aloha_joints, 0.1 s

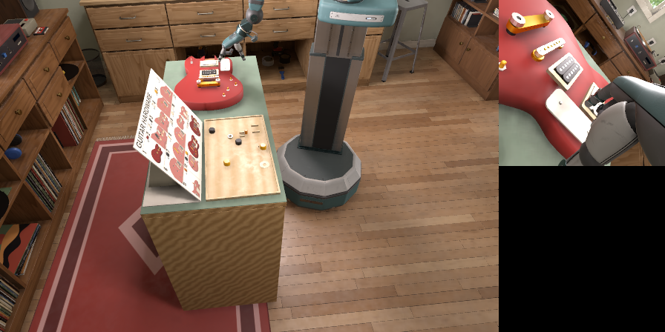R joints 80 54 117 -29 -12, 152 -490 940, -12 -4 -99, 33 -94 0, 72, tips 15 -12 123, 15 106 124, 7 44 75. Torso joints 844. Base. Camera 1562 -25 1728, -67 -19 -72, -25 97 -2
[1.401, 0.949, 2.050, -0.513, -0.207, 0.75, 0.015, -0.012, 0.123, 0.015, 0.106, 0.124, 0.007, 0.044, 0.075, 0.844, 0.000, 0.000, 0.000]

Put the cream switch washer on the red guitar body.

[1.383, 0.930, 2.067, -0.511, -0.214, 0.67, 0.015, -0.004, 0.125, 0.015, 0.098, 0.126, 0.007, 0.044, 0.074, 0.844, 0.000, 0.000, 0.000]
